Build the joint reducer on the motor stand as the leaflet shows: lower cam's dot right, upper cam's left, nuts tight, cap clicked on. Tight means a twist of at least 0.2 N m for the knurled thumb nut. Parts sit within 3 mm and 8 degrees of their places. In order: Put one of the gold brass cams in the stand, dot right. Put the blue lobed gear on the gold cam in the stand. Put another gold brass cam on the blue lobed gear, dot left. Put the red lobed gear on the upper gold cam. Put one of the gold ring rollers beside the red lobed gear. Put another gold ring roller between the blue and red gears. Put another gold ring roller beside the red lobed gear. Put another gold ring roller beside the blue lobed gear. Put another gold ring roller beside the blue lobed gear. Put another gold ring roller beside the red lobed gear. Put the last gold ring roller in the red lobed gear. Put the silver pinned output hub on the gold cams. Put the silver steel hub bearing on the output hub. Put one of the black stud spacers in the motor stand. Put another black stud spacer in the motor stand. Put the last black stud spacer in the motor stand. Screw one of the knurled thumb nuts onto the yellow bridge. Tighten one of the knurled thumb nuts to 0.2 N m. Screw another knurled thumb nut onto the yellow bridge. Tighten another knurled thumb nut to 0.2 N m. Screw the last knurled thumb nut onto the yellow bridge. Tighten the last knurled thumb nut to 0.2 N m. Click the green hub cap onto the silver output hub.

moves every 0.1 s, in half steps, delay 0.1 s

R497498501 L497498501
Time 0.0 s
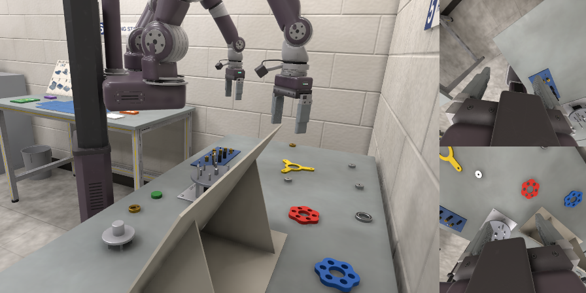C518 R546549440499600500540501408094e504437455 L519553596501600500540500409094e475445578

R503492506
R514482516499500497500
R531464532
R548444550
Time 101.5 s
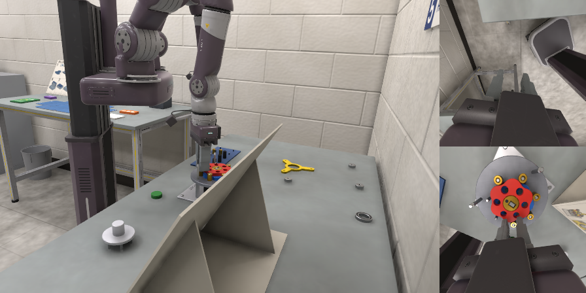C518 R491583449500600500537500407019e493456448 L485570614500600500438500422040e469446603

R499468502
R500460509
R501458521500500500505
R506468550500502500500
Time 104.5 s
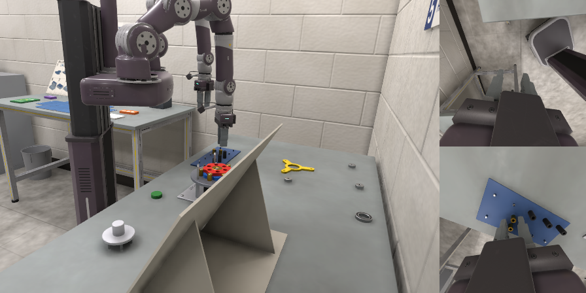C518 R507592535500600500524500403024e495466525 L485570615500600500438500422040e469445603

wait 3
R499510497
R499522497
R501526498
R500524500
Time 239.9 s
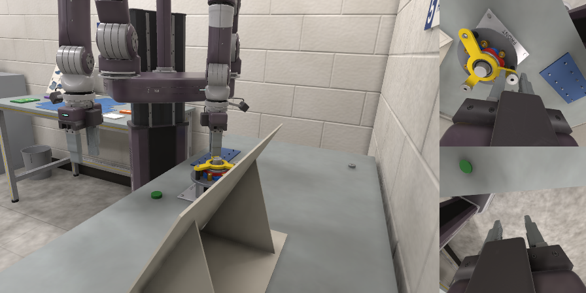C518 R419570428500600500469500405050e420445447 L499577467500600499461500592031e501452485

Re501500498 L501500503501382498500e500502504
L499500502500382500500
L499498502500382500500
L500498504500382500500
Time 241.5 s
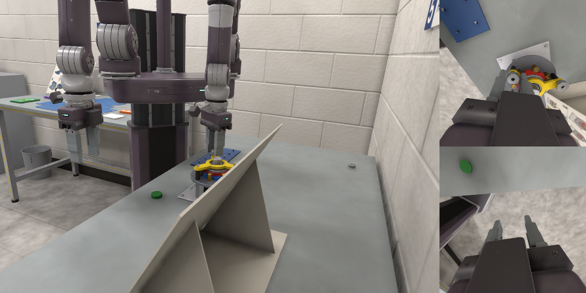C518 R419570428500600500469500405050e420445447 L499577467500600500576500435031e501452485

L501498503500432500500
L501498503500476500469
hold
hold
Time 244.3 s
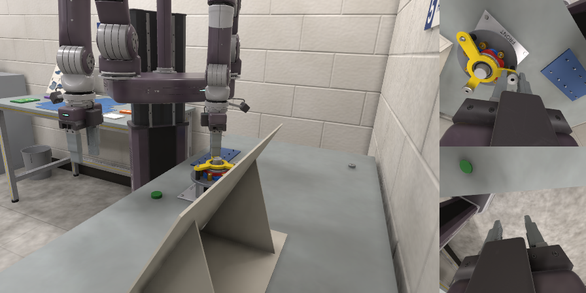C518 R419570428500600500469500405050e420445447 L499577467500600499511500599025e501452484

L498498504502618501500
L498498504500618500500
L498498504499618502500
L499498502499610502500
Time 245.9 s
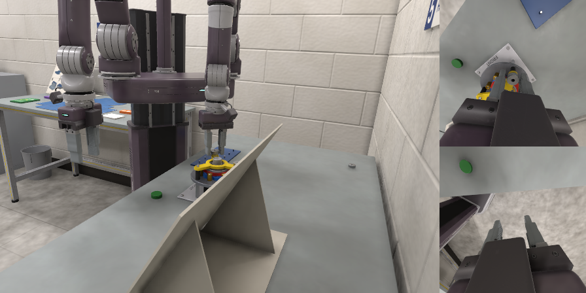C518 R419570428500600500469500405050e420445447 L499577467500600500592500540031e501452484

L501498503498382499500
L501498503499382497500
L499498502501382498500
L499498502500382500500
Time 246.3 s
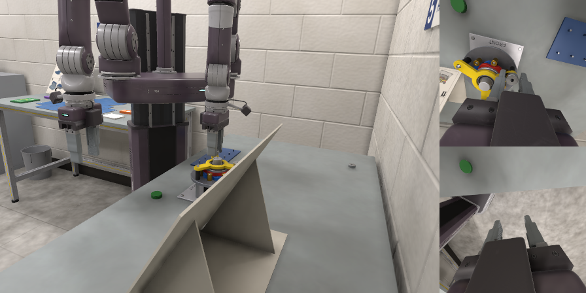C518 R419570428500600500469500405050e420445447 L499577467500600500516500599031e501452483

L501498503500382500500
L503498504500384500500
L501498503500384500500
L499500502500382500500
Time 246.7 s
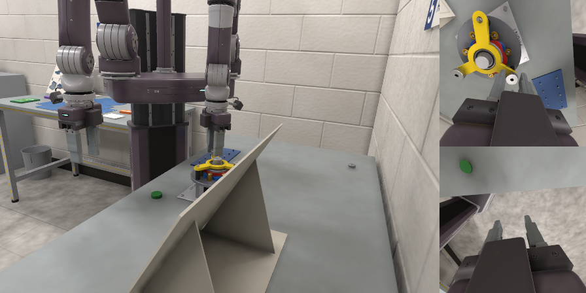C518 R419570428500600500469500405050e420445447 L499577467500600500433500574031e501452483

L501500503501382498500
L501498503501382498500
L501498503498382499500
L501498503498382499500
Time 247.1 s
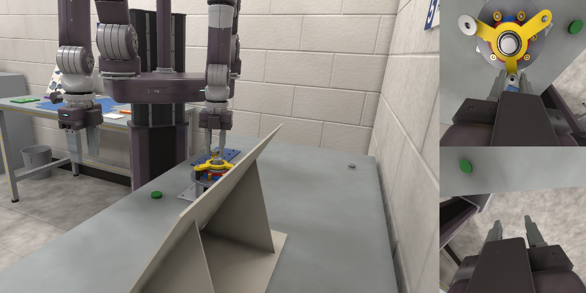C518 R419570428500600500469500405050e420445447 L499577467500600500400500493031e501452483

L501498503500384500500
L501498503500384500500
L501498503500382500500
L499498502498382499500e500500504
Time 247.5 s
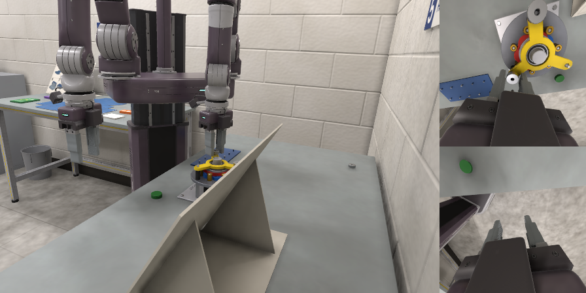C518 R419570428500600500469500405050e420445447 L499577467500600500443500418031e501452482

L499500502498382499500
L501498503500382500500
L501498503500382500500
L501500503500382500500
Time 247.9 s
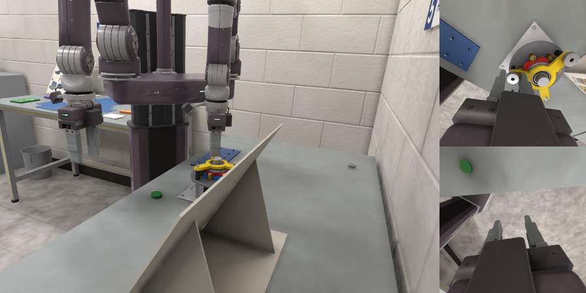C518 R419570428500600500469500405050e420445447 L499577467500600500530500404031e501452483

L501500503500382500500
L501498503501384498500
L501498503501410498500
L501498503498456499500
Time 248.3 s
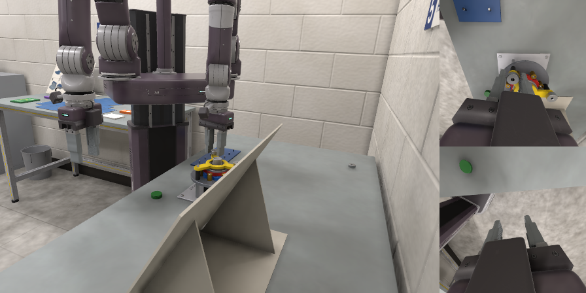C518 R419570428500600500469500405050e420445447 L499577467500600500588500453031e501452482

L500498504498490499469
Le502504510
hold
hold
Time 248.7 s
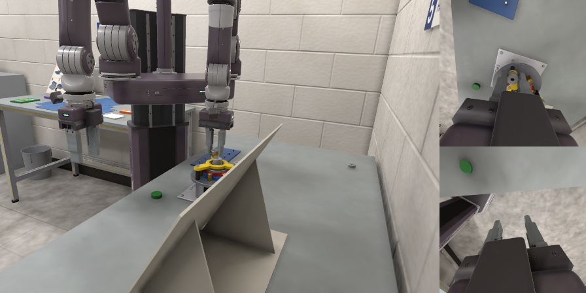C518 R419570428500600500469500405050e420445447 L499577467500600500596500471025e501452482

L498500504500528500500
L498500504500576500500
L498500504502608501500
L498500504502618501500
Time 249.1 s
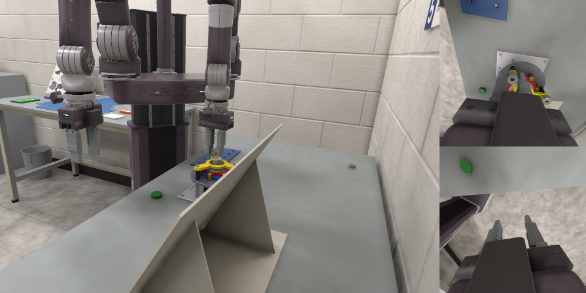C518 R419570428500600500469500405050e420445447 L499577467500600500579500439025e501451482

L498500504501618503500
L498500504501620503500
L498500504502620501500
L498500504500618500500
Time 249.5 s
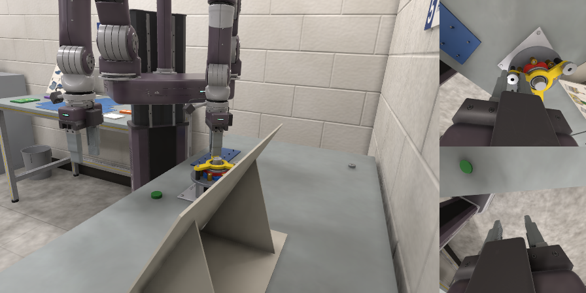C518 R419570428500600500469500405050e420445447 L499577467500600500501500400025e501451482

L498500504501618503500
L498500504501620503500
L498500504500620500500
L498500504500618500500
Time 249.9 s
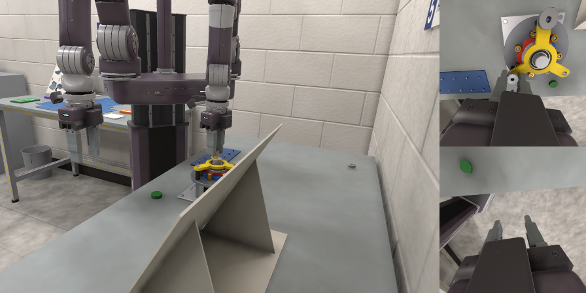C518 R419570428500600500469500405050e420445447 L499577467500600500422500437025e501451481

L498500504500618500500
L498500504502618501500
L498500504502618501500
L498500504499618502500
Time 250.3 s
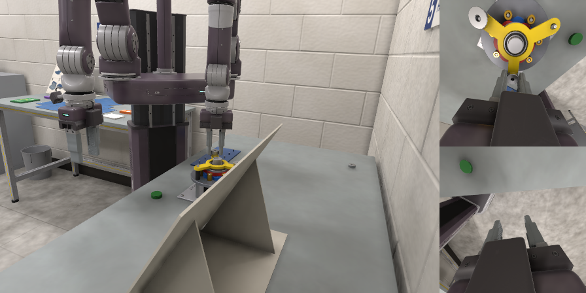C518 R419570428500600500469500405050e420445447 L499577467500600500402500521025e500451480

L498500504499620502500
L498500504502620501500
L498500504502618501500
L498500504501618503500
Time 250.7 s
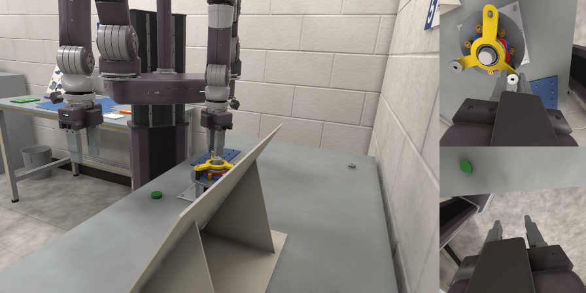C518 R419570428500600500469500405050e420445447 L499577467501600500456500590025e500451478

L498500504501618503500
L498500504501618503500
L498500504501618503500
L498500504499618502500
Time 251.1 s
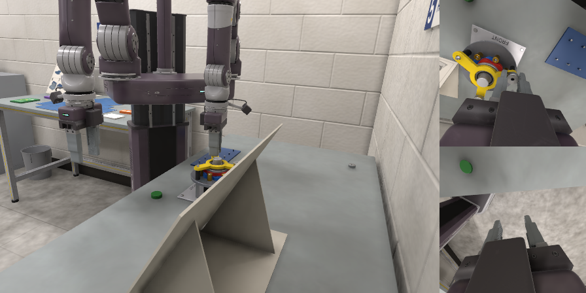C518 R419570428500600500469500405050e420445447 L499577467500600500543500590025e500451476

L498500504499620502500
L498500504501620503500e502502501
L498500504501592503500e501500498
L498500504501544503500e506512557
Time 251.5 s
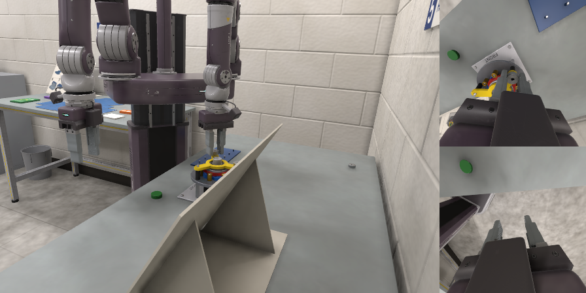C518 R419570428500600500469500405050e420445447 L499577467500600500597500525025e500451476

Le505512559
Le505512559
Le505512559
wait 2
L498500504499504502510
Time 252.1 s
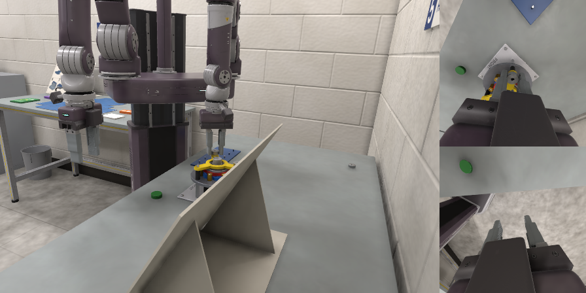C518 R419570428500600500469500405050e420445447 L499577467500600500599500516025e500451476

L498500504499504502506
hold
hold
hold
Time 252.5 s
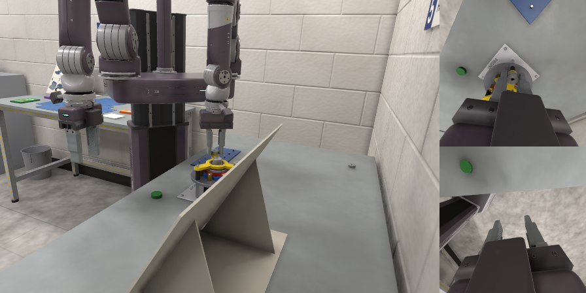C518 R419570428500600500469500405050e420445447 L499577467500600500599500514031e500451476

hold
L501498503500472500500
L501498503500424500500
L501500503500394500500
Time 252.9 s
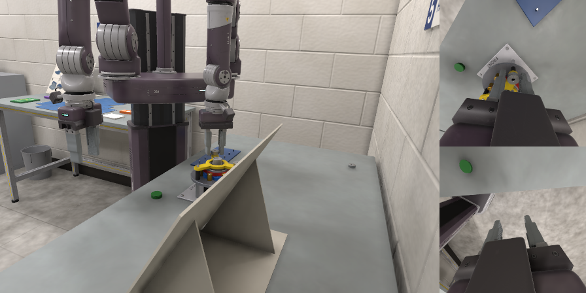C518 R419570428500600500469500405050e420445447 L499577467500600500592500540031e500451476

L501500503500384500500
L501498503500382500500
L501498503500384500500
L501498503500384500500
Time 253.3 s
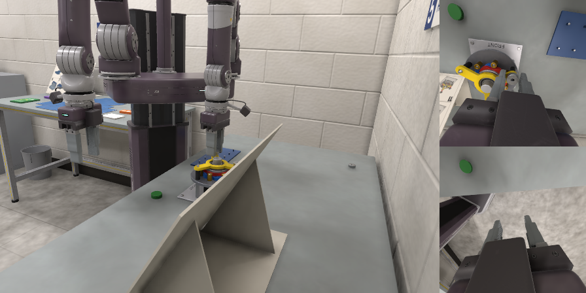C518 R419570428500600500469500405050e420445447 L499577467500600500526500597031e500451476

L500500504501384498500
L501500503501384498500
L501498503500384500500
L501498503500384500500
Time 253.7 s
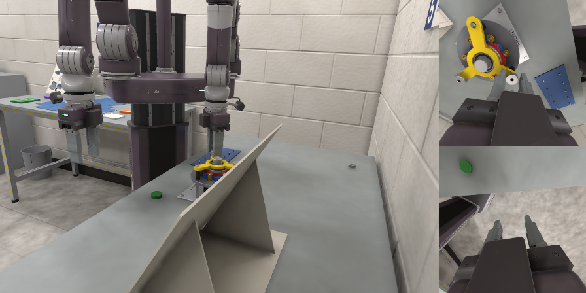C518 R419570428500600500469500405050e420445447 L499577467500600500441500581031e500451476

L501498503500384500500
L501498503500384500500
L501498503500384500500
L501498503500384500500
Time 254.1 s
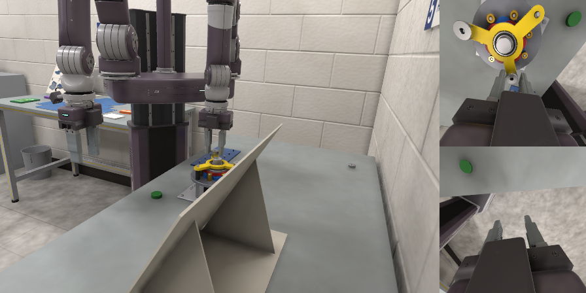C518 R419570428500600500469500405050e420445447 L499577467500600500400500504031e500451476

L500498500500384500500
L500498500500384500500
L501498503501384498500
L501498503501384498500
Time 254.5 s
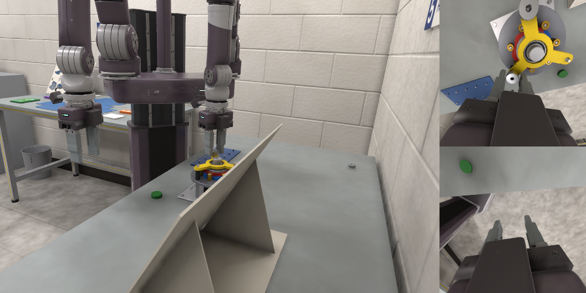C518 R419570428500600500469500405050e420445447 L499577467500600500427500432031e500451476

L501498503500384500500
L501498503500384500500
L502498501498384499500
L501498503499384497500
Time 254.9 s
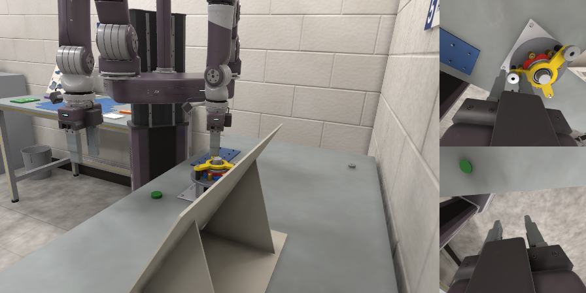C518 R419570428500600500469500405050e420445447 L499577467500600500519500402031e500451476

L499498502501384498500
L499500502500386500500
L502500501500388500500
L502498501498410499500
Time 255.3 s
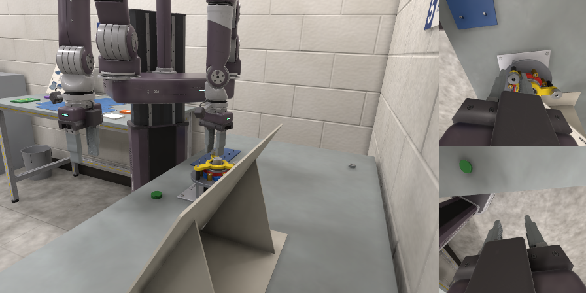C518 R419570428500600500469500405050e420445447 L499577467500600501588500453031e500451476

L501496503500456500500
L500498504500490500469
hold
hold
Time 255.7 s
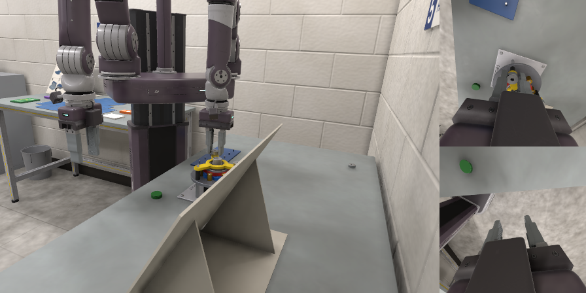C518 R419570428500600500469500405050e420445447 L500577468501600501596500472025e500450476

hold
L496500503500524500500
L496500503500570500500
L496500503499606502500
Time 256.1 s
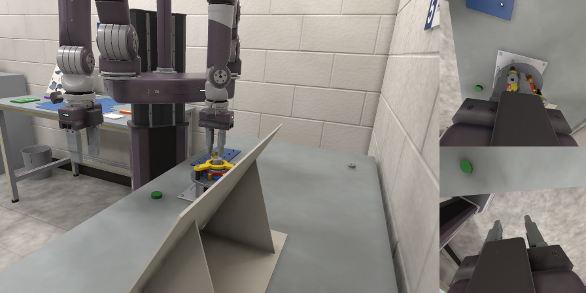C518 R419570428500600500469500405050e420445447 L500577467501600501586499450025e500450476

L496500503501618503500
L496500503501620503500
L496500503501620503500
L496500503501620503500
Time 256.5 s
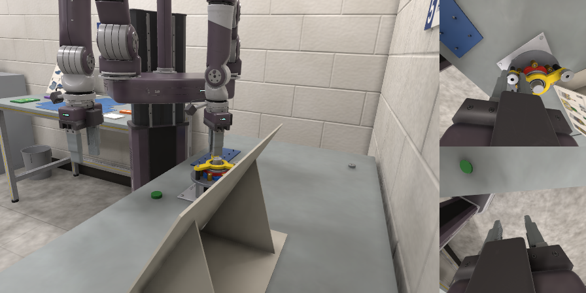C518 R419570428500600500469500405050e420445447 L500577467501600500515500401025e500450476

L496500503501620503500
L496500503501620503500
L498500504501620503500
L498500504502622501500
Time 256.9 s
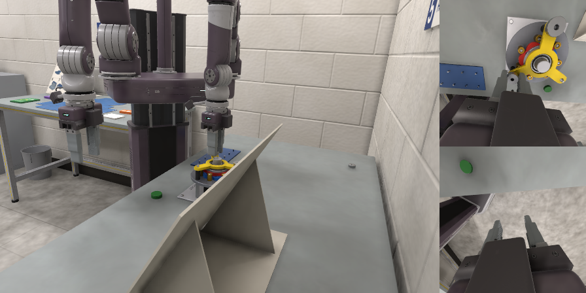C518 R419570428500600500469500405050e420445447 L500577467501600500432500426025e500451476

L498500504502622501500
L498500504500620500500
L498500504500620500500
L498500504502620501500
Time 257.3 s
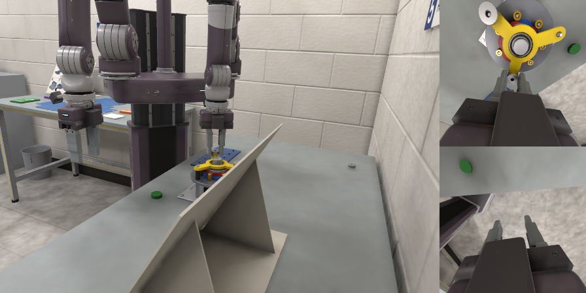C518 R419570428500600500469500405050e420445447 L500577467501600499400501508025e500450476

L498500504502620501500
L498500504500620500500
L499500502500620500500
L499500502500620500500
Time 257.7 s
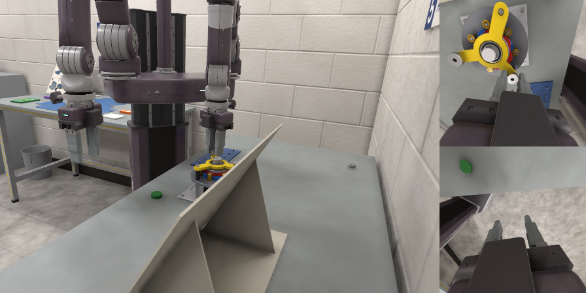C518 R419570428500600500469500405050e420445447 L499577467500600499444500583025e500451476

L499500502500620500500
L499500502500620500500
L500500500500620500500
L500498500499620502500
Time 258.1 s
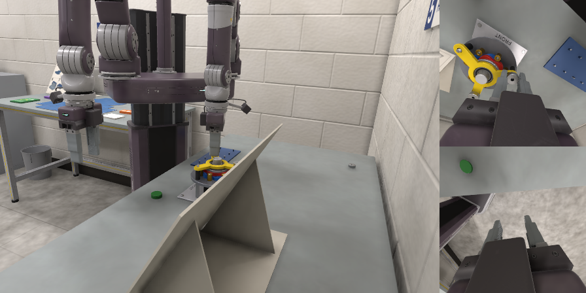C518 R419570428500600500469500405050e420445447 L499577467500600500530500595025e500451476

L500498500499620502500
L500498500499620502500
L498498499497620501500
L498498499497598501500
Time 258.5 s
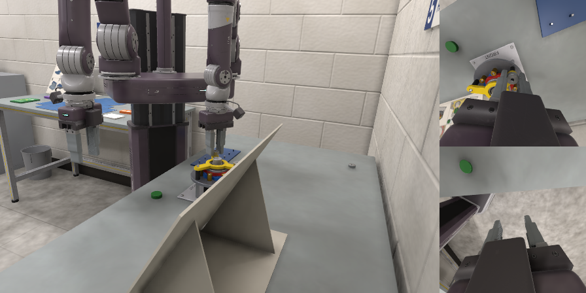C518 R419570428500600500469500405050e420445447 L499577467500600500589500546025e500451476

L498498499497550501500
hold
hold
L498498499499500502510
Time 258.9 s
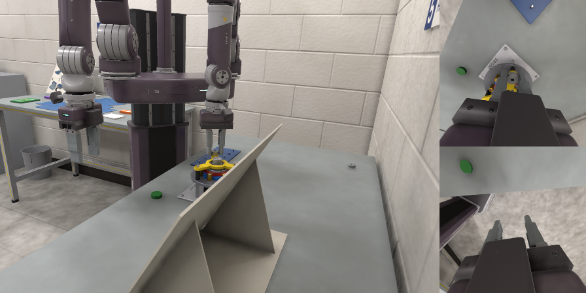C518 R419570428500600500469500405050e420445447 L499577467500600500599500514025e500451477

L498498499499500502506
hold
hold
L501500503500494500500
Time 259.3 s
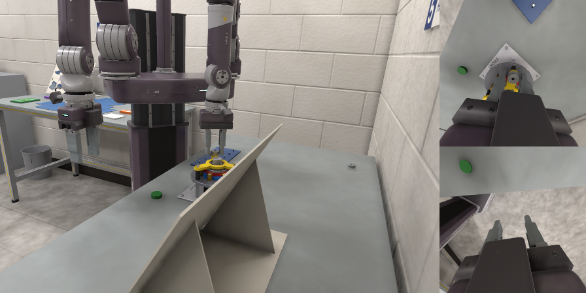C518 R419570428500600500469500405050e420445447 L499577467499600499599501514031e500451476

L501500503500456500500
L501498503500410500500
L501498503500388500500
L500498504500384500500
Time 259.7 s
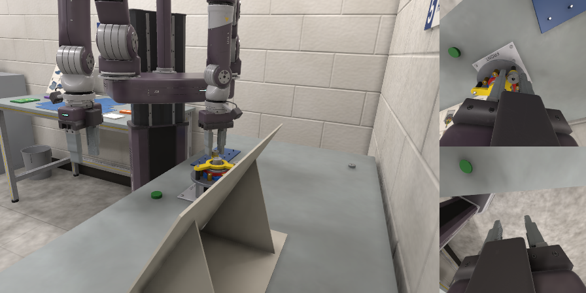C518 R419570428500600500469500405050e420445447 L499577467499600499576501565031e500451476

L501498503500384500500
L501500503500384500500
L500500504502384501500
L500498504502386501500
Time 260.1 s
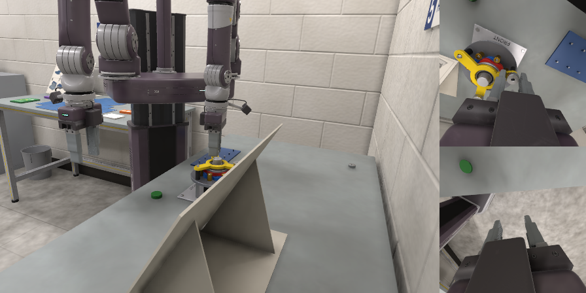C518 R419570428500600500469500405050e420445447 L499577467500600499507501600031e500451476

L501498503500386500500
L501500503500386500500
L501500503500386500500
L501500503500386500500
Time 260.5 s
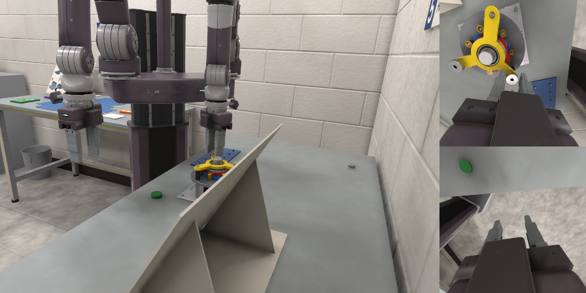C518 R419570428500600500469500405050e420445447 L499577467500600499420500560031e500451476

L501498503500384500500
L501498503500384500500
L499498502500386500500
L499498502500392500500
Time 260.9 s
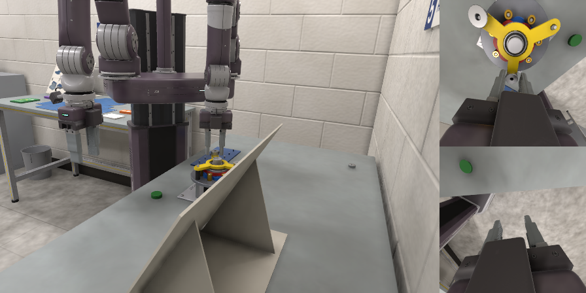C518 R419570428500600500469500405050e420445447 L499577467500600499403500476031e500451476

L501498503499430502500
L502498501499474502469e501500498
hold
hold
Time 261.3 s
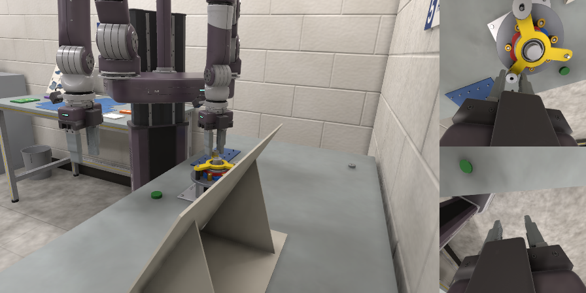C518 R419570428500600500469500405050e420445446 L499577467500600500416500446025e500451476

L499498497
L499498497500508500500
L499498497500542500500
L499498497497582501500
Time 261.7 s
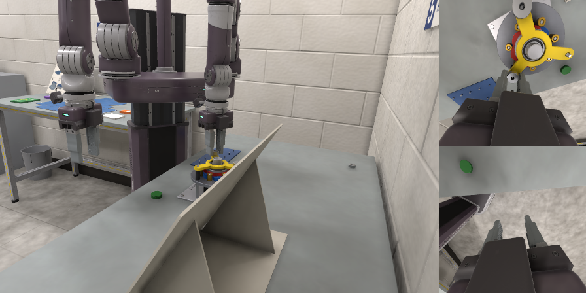C518 R419570428500600500469500405050e420445446 L499577467500600500410500457025e500451476

L499498497497602501500
L499498497497606501500
L497498496500608500500
L497498496500608500500
